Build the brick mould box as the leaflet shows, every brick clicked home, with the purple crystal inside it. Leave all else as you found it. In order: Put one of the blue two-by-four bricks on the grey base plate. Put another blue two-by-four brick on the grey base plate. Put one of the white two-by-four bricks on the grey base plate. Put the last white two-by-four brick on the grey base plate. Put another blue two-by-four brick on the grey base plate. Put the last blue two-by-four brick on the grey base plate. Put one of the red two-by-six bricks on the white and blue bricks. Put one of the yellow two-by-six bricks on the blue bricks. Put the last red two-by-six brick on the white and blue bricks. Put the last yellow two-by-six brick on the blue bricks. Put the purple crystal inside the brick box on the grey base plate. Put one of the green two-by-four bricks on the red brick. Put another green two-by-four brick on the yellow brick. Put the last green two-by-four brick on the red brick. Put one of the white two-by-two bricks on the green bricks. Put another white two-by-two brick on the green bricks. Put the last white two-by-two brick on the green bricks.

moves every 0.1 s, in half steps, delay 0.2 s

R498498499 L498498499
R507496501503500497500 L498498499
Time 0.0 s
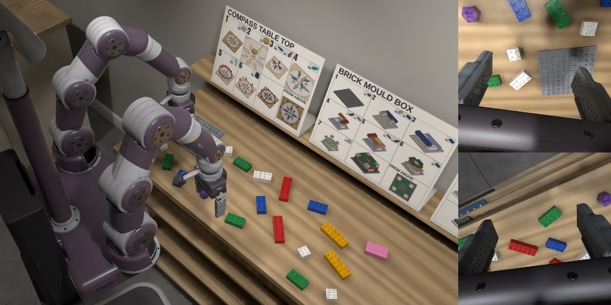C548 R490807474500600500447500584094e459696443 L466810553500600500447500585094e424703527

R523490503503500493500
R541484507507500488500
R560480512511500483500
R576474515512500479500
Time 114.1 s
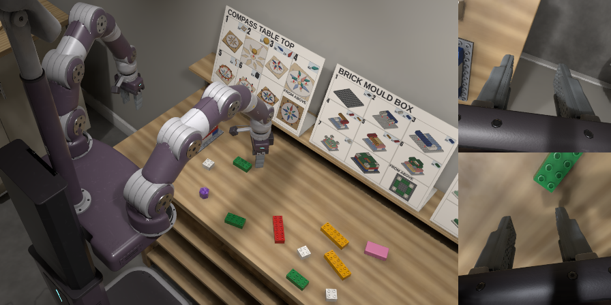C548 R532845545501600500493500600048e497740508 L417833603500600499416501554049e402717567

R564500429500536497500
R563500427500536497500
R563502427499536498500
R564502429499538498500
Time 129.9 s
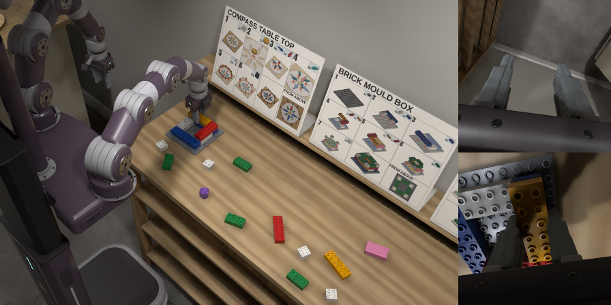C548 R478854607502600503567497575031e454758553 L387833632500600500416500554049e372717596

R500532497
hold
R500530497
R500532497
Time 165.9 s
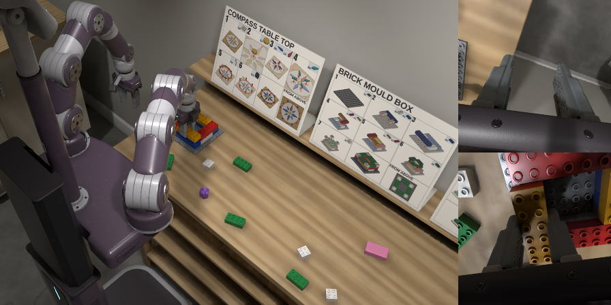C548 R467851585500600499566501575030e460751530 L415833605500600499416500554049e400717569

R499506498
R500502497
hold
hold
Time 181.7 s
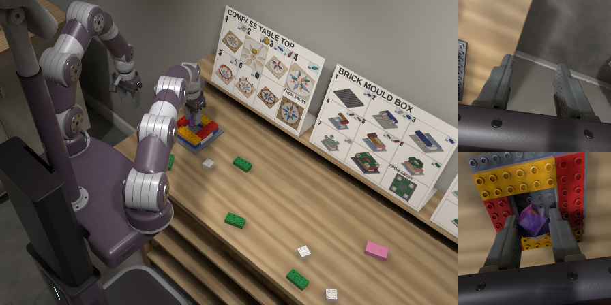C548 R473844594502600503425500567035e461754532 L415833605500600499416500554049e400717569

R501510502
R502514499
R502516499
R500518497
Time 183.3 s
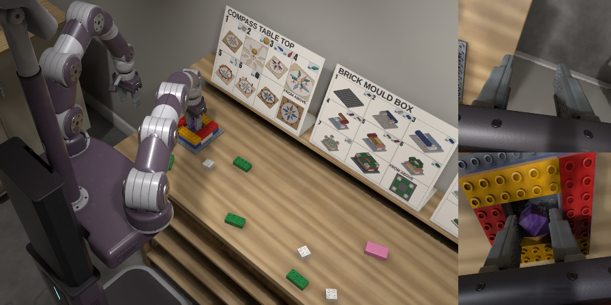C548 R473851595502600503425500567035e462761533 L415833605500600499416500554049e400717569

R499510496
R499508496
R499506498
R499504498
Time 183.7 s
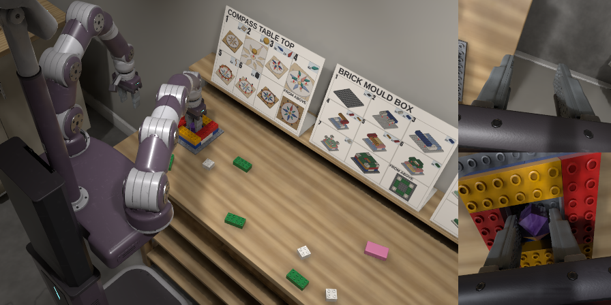C548 R473854595502600503425500567035e462763533 L415833605500600499416500554049e400717569

R499504498
R500502497
R500502497
hold
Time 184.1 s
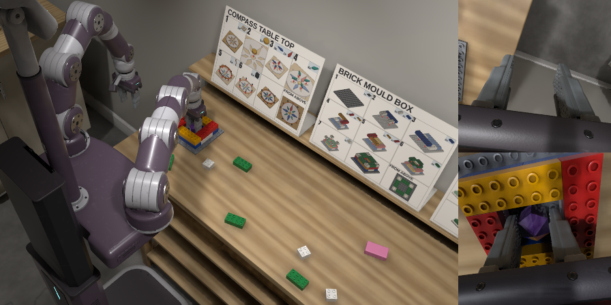C548 R473856595502600503425500567035e462764534 L415833605500600499416500554049e400717569

hold
R499498496
hold
hold
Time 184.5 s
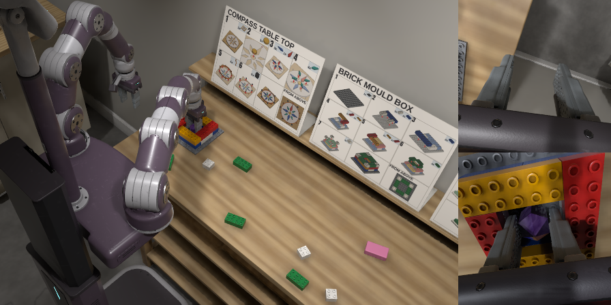C548 R473856595502600503425500567035e462765534 L415833605500600499416500554049e400717569

hold
hold
R500498497
hold
R500500497
hold
R500498497
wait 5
R500498497500500500514
R500498497500500500505
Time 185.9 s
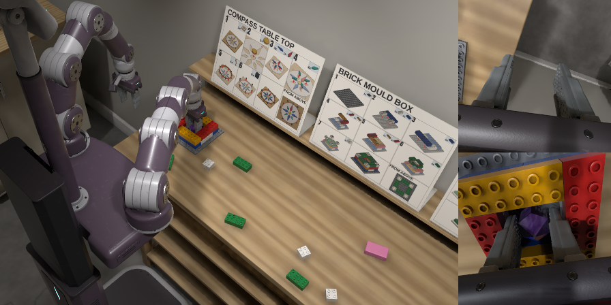C548 R473856595502600503425500567035e462765534 L415833605500600499416500554049e400717569

hold
hold
hold
hold
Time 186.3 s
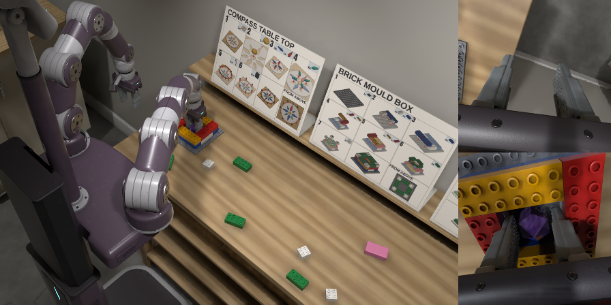C548 R473856595502600503425500567040e462765534 L415833605500600499416500554049e400717569

hold
R498494497
R498490497
R500484497
R502482499
R502480499
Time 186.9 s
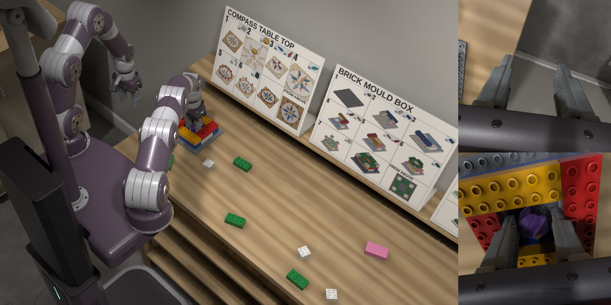C548 R473855595502600503425500567040e462764534 L415833605500600499416500554049e400717569

R502478499
R500476497
R499474496
R499474496
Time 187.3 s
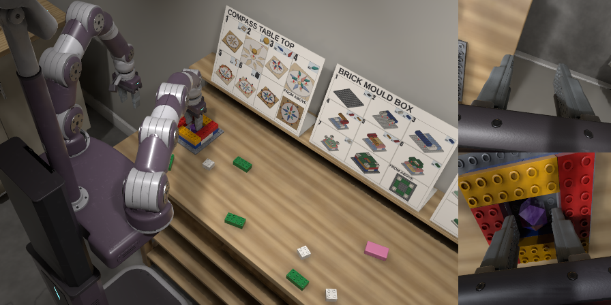C548 R473851596502600503425500567040e462762533 L415833605500600499416500554049e400717569

R499474496
R499484496
hold
hold
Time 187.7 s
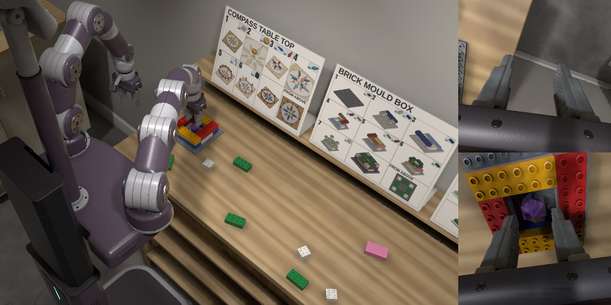C548 R473846595502600503425500567040e462757533 L415833605500600499416500554049e400717569

R500490497500500500508
R502482493500498500500
R511482484500492500500
R523488475500484500500
R533492467500474500500
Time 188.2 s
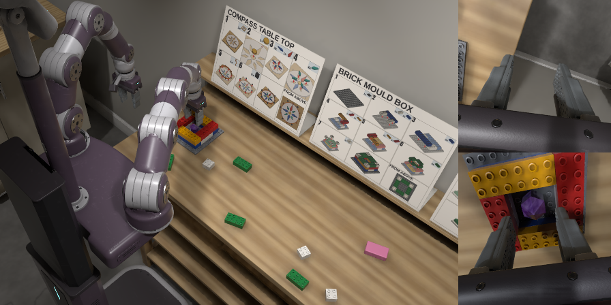C548 R473844595502600503425500566048e462755532 L415833605500600499416500554049e400717569

R538496464497466500500
R538498464497464500500
R539498465499464498500
R539498465500462500500
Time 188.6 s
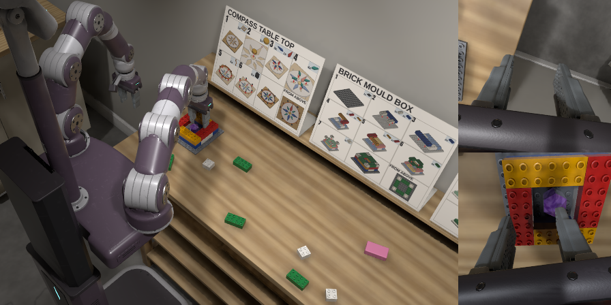C548 R480843589502600503414500552048e466750530 L415833605500600499416500554049e400717569

R539498465498462501500e526482491 Le500502500
R536496465497464500500
R535496463499464498500
R537498462499464498500
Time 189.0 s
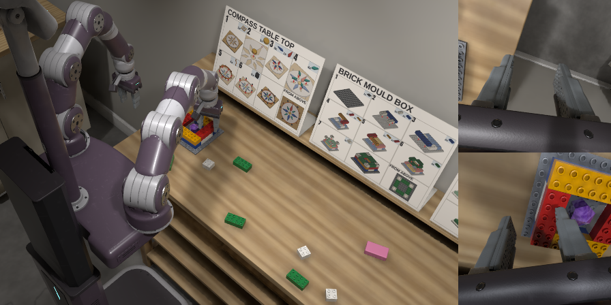C548 R488843583501600502403500526048e471746527 L415833605500600499416500554049e400717569

R537498462500464500500
R535498461498464501500
R537496462499464498500
R534498462499464498500
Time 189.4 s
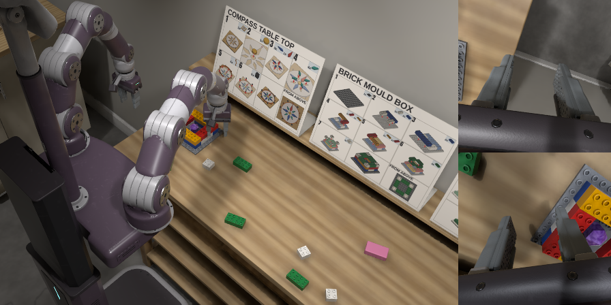C548 R496843575500600502400501499048e476742523 L415833605500600499416500554049e400718569

R534498462497464500500
R535498463497464500500
R535496463500462500500
R535496461500462500500
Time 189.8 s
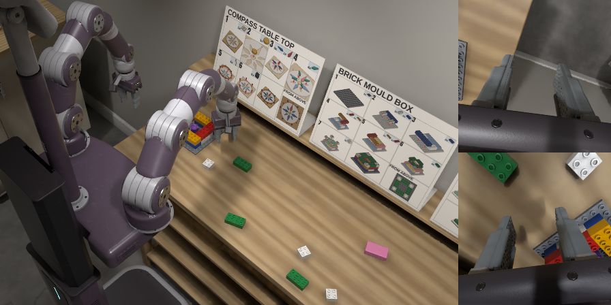C548 R504843568500600501404501472048e480740520 L415833605500600499416500554049e400718569

R535498461499464498500
R537500462499464498500
R536502465497464500500
R529514468497464500500
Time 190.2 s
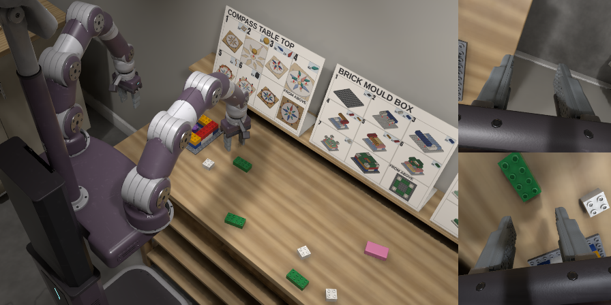C548 R512842560500600501416500446048e485738516 L415833605500600499416500554049e400718569

R521526474500468500500
R512532483500480500500
R505532494
R500524497
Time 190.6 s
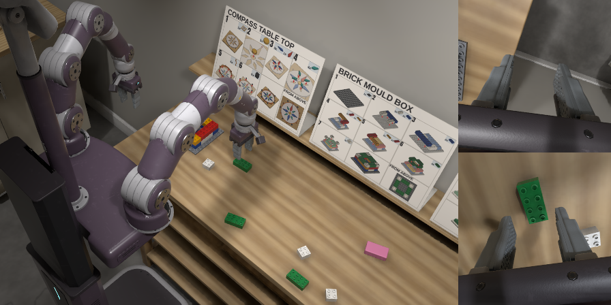C548 R518846554500600500433500426048e490739514 L415833605500600499416500554049e400718569

R499516498
R498508497
hold
hold
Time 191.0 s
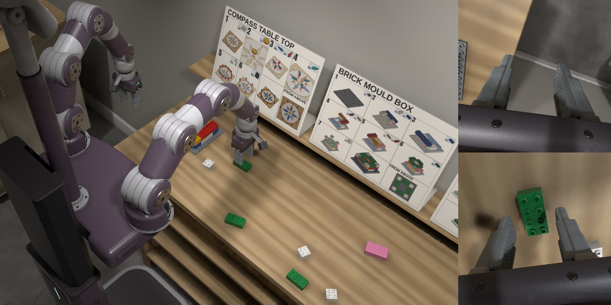C548 R519851554500600499435499424048e491743515 L415833605500600499416500554049e400717569

hold
R498504501
R497510502
R495518504502498499500
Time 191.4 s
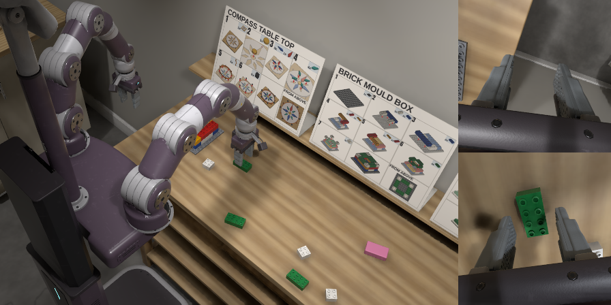C548 R519852554500600500435500424048e491744515 L415833605500600499416500554049e400717569

R496524505
R496526505500498500500
R497522502500498500500
R497516500502498499500
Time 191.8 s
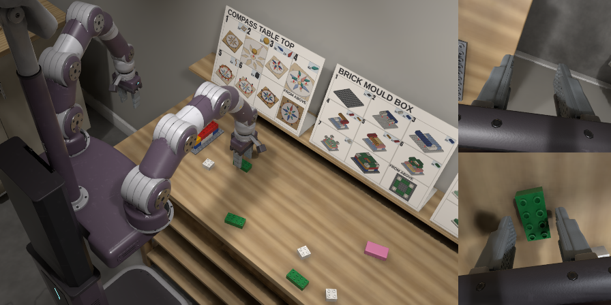C548 R518856555500600500436500424048e491747516 L415833605500600499416500554049e400717569

R498512497
hold
hold
R502498499
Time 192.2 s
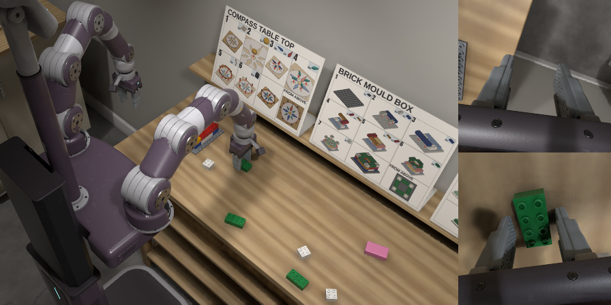C548 R518860555500600500436500423048e491750517 L415833605500600499416500554049e400717569

hold
R499498498500500500460
R499498498500500500460
R499498498500500500464
R500498497
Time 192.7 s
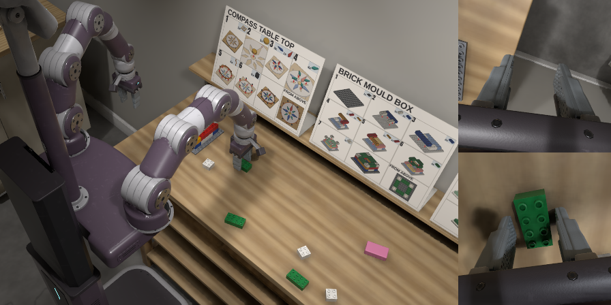C548 R518860555500600500436500423036e491751517 L415833605500600499416500554049e400717569

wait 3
R499492498
R500486497
R500478497
R500470497
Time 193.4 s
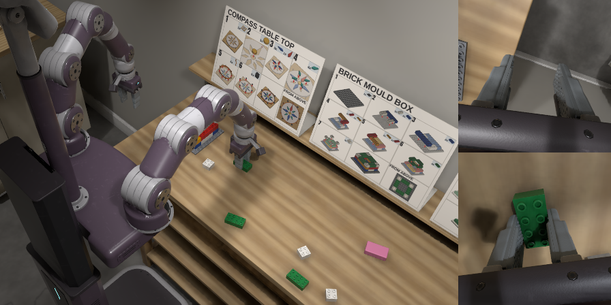C548 R518860555500600500436500423030e491750517 L415833605500600499416500554049e400717569

R499464498500508500500
R498460497500518500500
R496460498500528500500
R496462501501534502500
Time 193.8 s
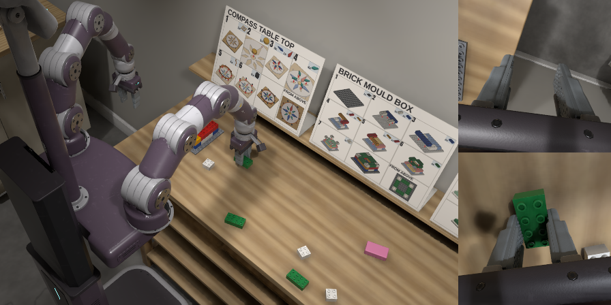C548 R518854555501600500435501424030e490746516 L415833605500600499416500554049e400717569

R491468504500538503500
R483472510498538501500
R476482515500538500500
R472488519500538500500
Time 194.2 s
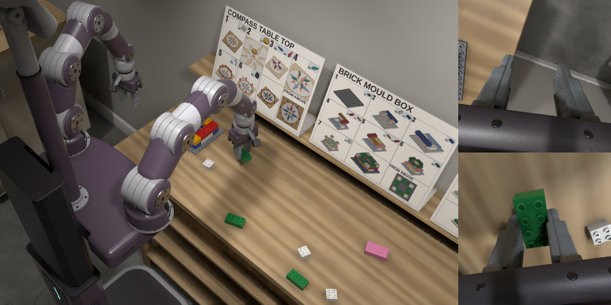C548 R517846556500600501418500442030e489740514 L415833605500600499416500554049e400718569

R470492523500538500500
R470494523500536500500
R471496522501536502500
R471496522501538502500
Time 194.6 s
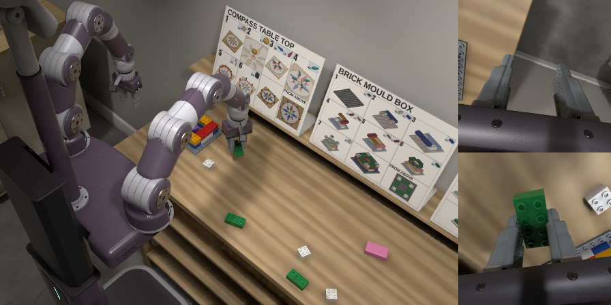C548 R511844560501600500405501468030e485739516 L415833605500600499416500554049e400717569

R470496520501538502500
R469494521500536500500
R470494523500536500500
R473494523500538500500
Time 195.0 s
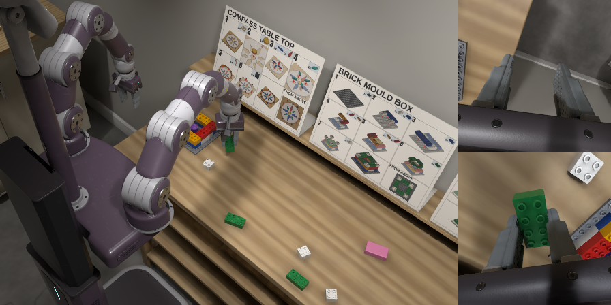C548 R505843565500600500400500495030e481739519 L415833605500600499416500554049e400717569

R474494522501538502500
R475494524503538500500
R477496525502538499500
R475496527500538500500
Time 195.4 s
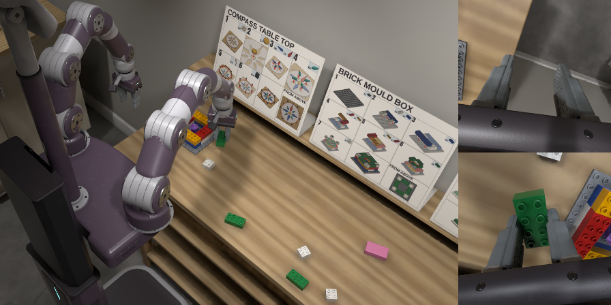C548 R499842571500600500403500523030e477740522 L415833605500600499416500554049e400717569

R475494527501536502500
R474496525501536502500
R475496524501534502500
R475498524502528499500
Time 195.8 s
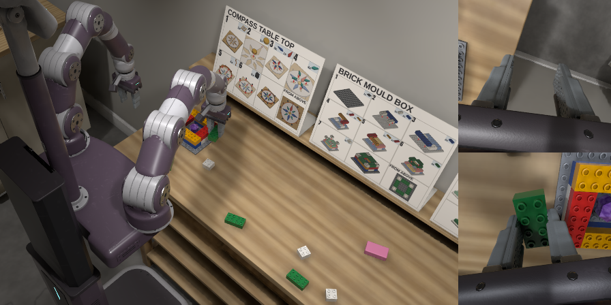C548 R493841577500600500413500549030e474742524 L415833605500600499416500554049e400717569

R475496524502516499500
R477496525
R474498525
R474504522
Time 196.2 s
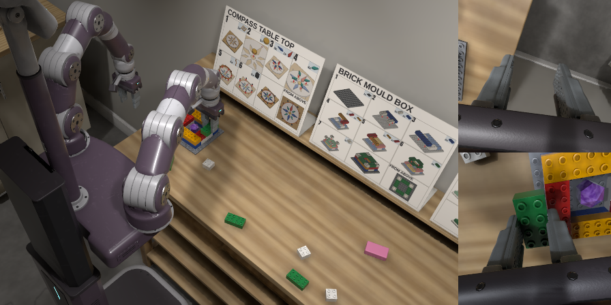C548 R488841582500600500425500566030e471745527 L415833605500600499416500554049e400717569

R484510515
R492516506
R497516500
R499512498
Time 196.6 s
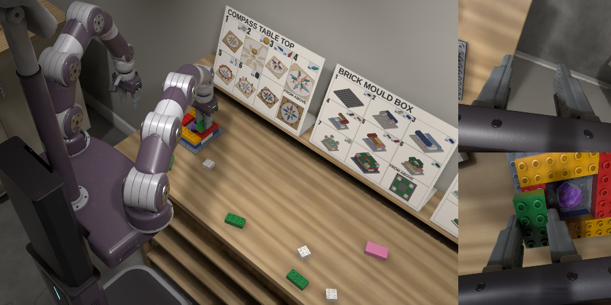C548 R483842588500600500425500566030e468749530 L415833605500600499416500554049e400717569

R500506497
hold
hold
hold
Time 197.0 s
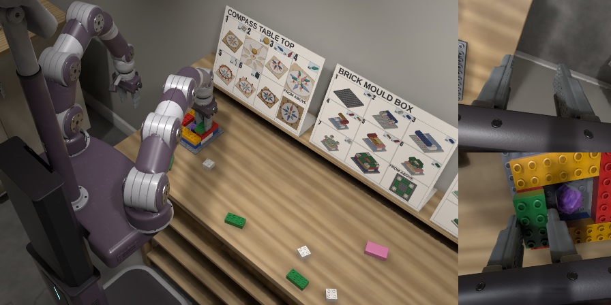C548 R483845588500600500425500566030e468752530 L415833605500600499416500554049e400717569

R500498497498502501500
hold
R503500498498500501500
R502500499498500501500
R500502497
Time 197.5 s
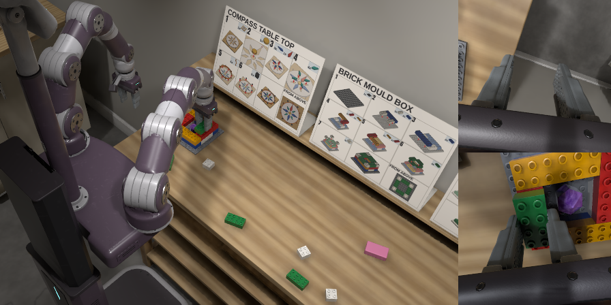C548 R483845588500600499425500566030e468753530 L415833605500600499416500554049e400717569

R500506497
R500506497
R499504498
hold
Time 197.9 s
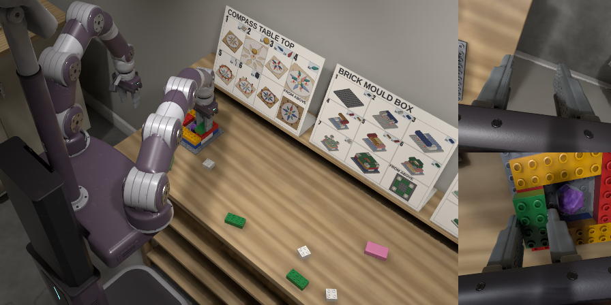C548 R483846588499600498425500567030e468754531 L415833605500600499416500554049e400717569

hold
R499498496
hold
hold
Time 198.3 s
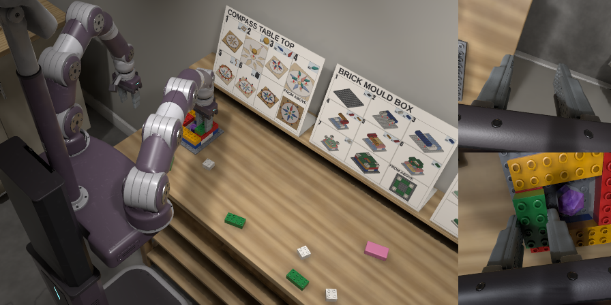C548 R483847588499600499425500567030e468755531 L415833605500600499416500554049e400717569

hold
R502500496
hold
R500500497
hold
R499500496
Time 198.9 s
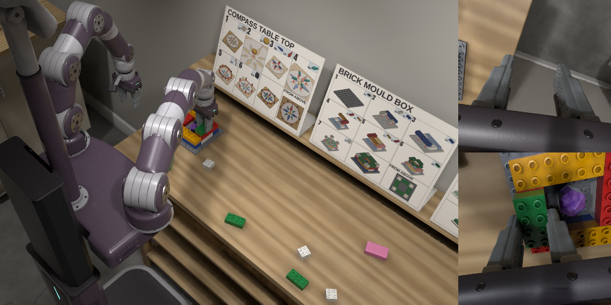C548 R483847588499600499425500567030e468755531 L415833605500600499416500554049e400717569

R499502496
hold
hold
hold
R499498498
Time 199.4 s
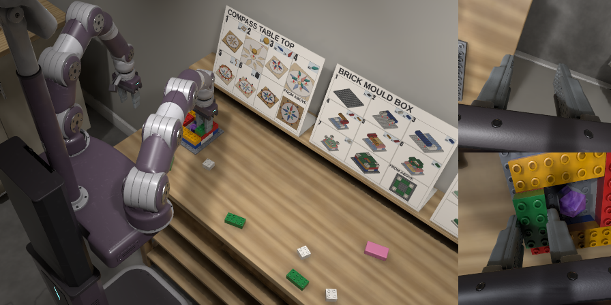C548 R483848588499600499425500567030e468755531 L415833605500600499416500554049e400717569

hold
R500500497
hold
R501502494
hold
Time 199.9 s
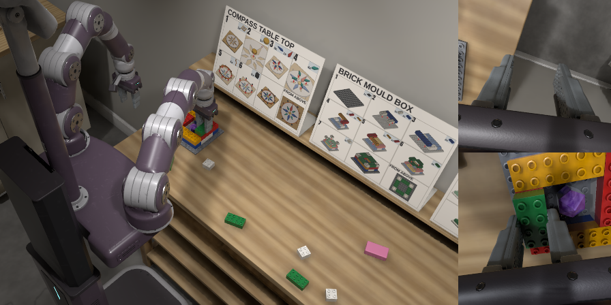C548 R483848588499600499425500567030e468755531 L415833605500600499416500554049e400718569

hold
R499504496
R499510496
R499514496
R499518496
R499522496
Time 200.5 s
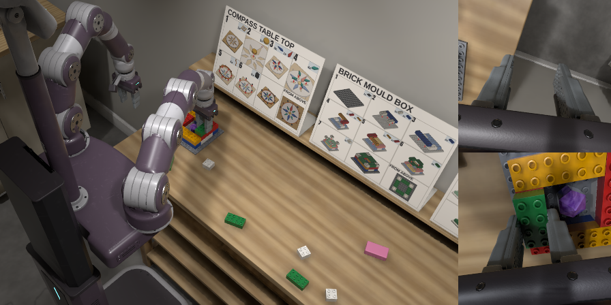C548 R483848588499600499425500566030e468755531 L415833605500600500416500554049e400717569

R499522496
R499520496
R501520494
R501522494
hold
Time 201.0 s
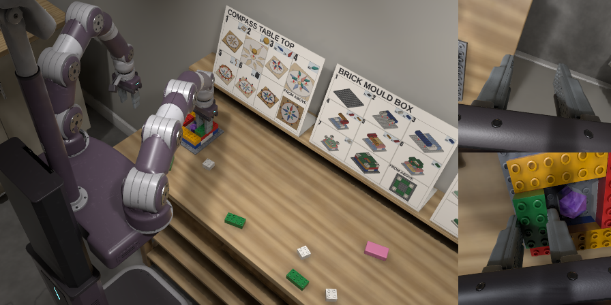C548 R483849588499600499425500566030e468757531 L415833605500600500416500554049e400718569

hold
R501524494
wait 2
R502500499
R500500497
hold
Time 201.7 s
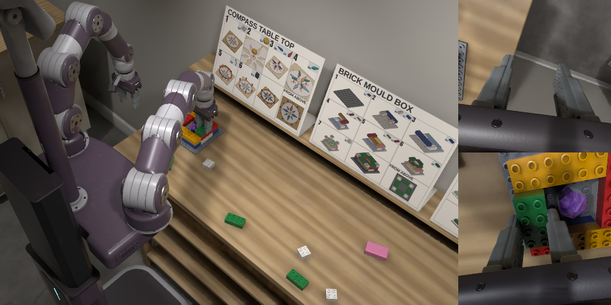C548 R483849588500600499425500567030e469757531 L414833604500600500416500554049e400718569

hold
hold
hold
hold
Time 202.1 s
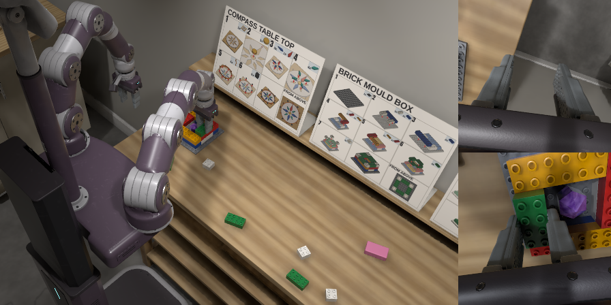C548 R483849589500600499425500567030e468756531 L415833605500600499416500554049e400718569

R499500496497500500515
hold
hold
hold
hold
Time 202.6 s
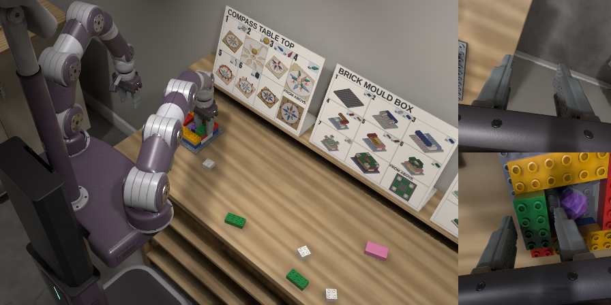C548 R483849588500600498425501567045e468757531 L415833605500600499416500554049e400717569

hold
R500494497
R500480497
R502464493
R512456476
R523458455501502502500
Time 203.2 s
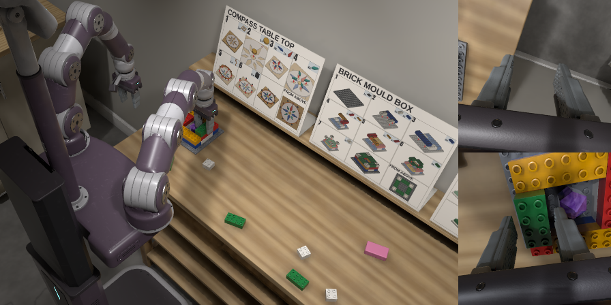C548 R483848588500600498425501567045e468755531 L415833605500600499416500554049e400717569

R534474432500508500500
R542490413500514500500
R544498406500522500500
R543500407497528500500
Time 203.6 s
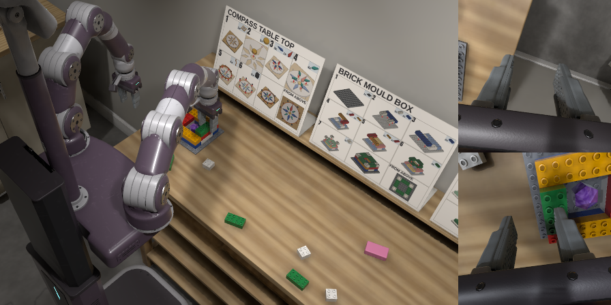C548 R488840580500600499427501568045e471743526 L415833605500600499416500554049e400717569

R541502409497530500500
R541502409499532498500
R543502407500532500500
R544502406498532501500
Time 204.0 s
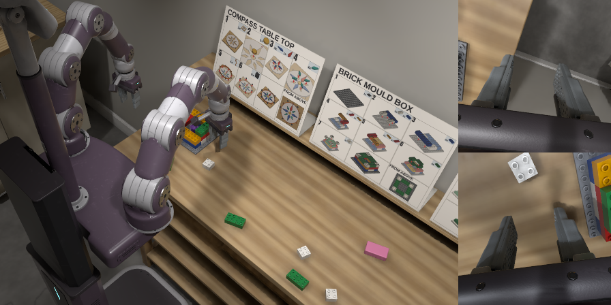C548 R497840561499600499441501581045e477734517 L415833605500600499416500554049e400718569

R544502406497532500500
R543502407499532498500
R543500407499530498500
R544498409499530498500
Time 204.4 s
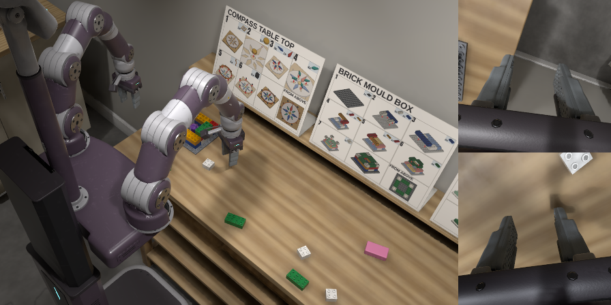C548 R507841542499600499462500592045e484728508 L415833605500600499416500554049e400718569

R547498409499532498500
R547498407497532500500
R544496406497532500500
R541496409499532498500
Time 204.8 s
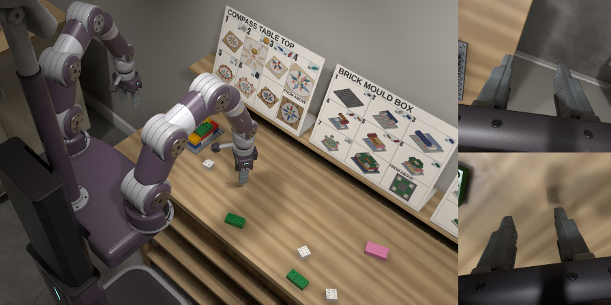C548 R517841523499600500483500599045e491725497 L415833605500600499416500554049e400718569

R538496408499532498500
R540494407499532498500
R540496404497530500500
R541496406497530500500
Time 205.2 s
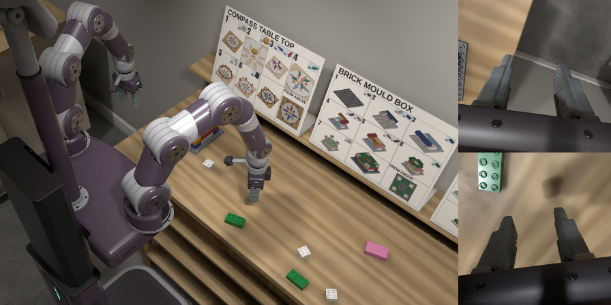C548 R527840502499600500510500600045e498722483 L415833605500600499416500554049e400718569

R543496407499532498500
R540496407499532498500
R538498408499532498500
R539498410497532500500
